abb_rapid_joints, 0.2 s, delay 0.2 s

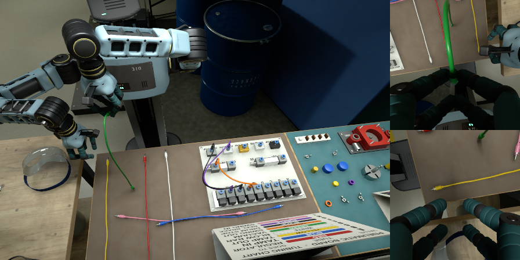R joints 94 54 -74 120 103 -101 79, 391 -166 1059, 1 9 -100, 98 -18 0, 18, tips 19 -17 131, 19 17 131, -19 17 131, -19 -17 131. L joints 136 4 -90 67 -49 108 -31, 382 -35 1265, 2 0 -100, -20 -98 0, 5, tips 19 9 129, 19 -12 130, -19 -4 130, -19 5 130. Torso joints 684. Base. Camera 853 131 1786, -56 11 -82, 16 99 3
T_ROB_R: MoveAbsJ [94.1,54.4,-73.9,120.5,103.3,-100.6,78.5], vmax, fine, tool0;
T_ROB_R: g_MoveTo 18.5;
T_ROB_R: Set_thumb [18.6,-17.2,131.3];
T_ROB_R: Set_index [18.6,17.4,131.2];
T_ROB_R: Set_middle [-18.6,17.4,130.7];
T_ROB_R: Set_ring [-18.6,-17.4,131.4];
T_ROB_L: MoveAbsJ [135.6,4.1,-89.6,67.5,-49.0,108.2,-31.3], vmax, fine, tool0;
T_ROB_L: g_MoveTo 5.0;
T_ROB_L: Set_thumb [18.5,8.7,129.2];
T_ROB_L: Set_index [18.6,-12.5,130.4];
T_ROB_L: Set_middle [-18.6,-4.2,129.9];
T_ROB_L: Set_ring [-18.6,5.3,130.2];
Set_torso [684.4];
Set_base [0.0,0.0,0.0];

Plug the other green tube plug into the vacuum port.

T_ROB_R: MoveAbsJ [94.1,54.5,-73.9,120.5,103.3,-100.6,78.5], vmax, fine, tool0;
T_ROB_R: g_MoveTo 18.6;
T_ROB_R: Set_thumb [18.6,-17.6,131.4];
T_ROB_R: Set_index [18.6,17.0,131.4];
T_ROB_R: Set_middle [-18.6,17.5,130.7];
T_ROB_R: Set_ring [-18.6,-18.2,131.4];
T_ROB_L: MoveAbsJ [134.4,26.6,-88.6,100.3,-50.5,100.3,-28.3], vmax, fine, tool0;
T_ROB_L: g_MoveTo 0.0;
T_ROB_L: Set_thumb [18.5,-12.1,117.3];
T_ROB_L: Set_index [18.6,21.1,108.9];
T_ROB_L: Set_middle [-18.6,27.6,106.9];
T_ROB_L: Set_ring [-18.6,-26.2,106.8];
Set_base [0.0,0.1,0.0];
